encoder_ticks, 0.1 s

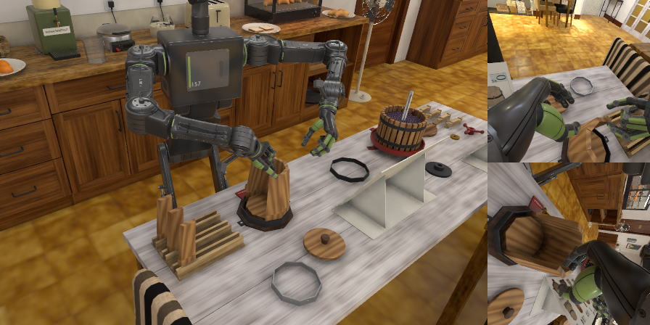R joints 81 16 -91 74 126 -63 -139, 481 86 969, 31 62 -72, -95 25 -20, 34, tips 15 22 125, 23 71 125, 6 71 125, -10 40 66, -21 39 60. L joints 83 77 -92 117 82 -32 67, 476 222 1031, 1 -70 -71, -98 -13 11, 35, tips 15 -22 124, 24 -72 125, 6 -71 125, -10 -40 66, -21 -39 60. Torso joints 466. Base. Camera 1362 -444 1679, -75 36 -55, 41 91 4
2970,2233,1007,2890,3483,1332,467,34,15,22,125,23,71,125,6,71,125,-10,40,66,-21,39,60,2990,2926,1001,3376,2984,1683,2808,35,15,-22,124,24,-72,125,6,-71,125,-10,-40,66,-21,-39,60,466,0,0,2048

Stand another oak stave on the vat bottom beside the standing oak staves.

2995,2307,967,3005,3461,1449,575,34,15,21,124,24,71,125,6,71,125,-10,40,67,-21,39,59,2991,2926,1002,3376,2985,1682,2807,34,15,-21,124,24,-71,125,6,-71,126,-10,-40,67,-21,-39,60,466,0,0,2048
